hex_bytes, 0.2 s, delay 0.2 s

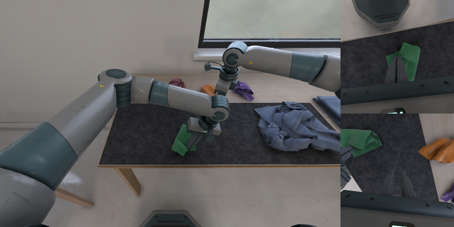R 227 498 482, 0 100 0, 49 0 87, 20. L 93 598 325, -26 97 -1, -96 -26 4, 2. Base. Head 0 49. Camera 630, 0 76 66, 100 0 0

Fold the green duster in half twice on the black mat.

800800800800800800D8D7F38307CB8357E9856FFF800800800800800
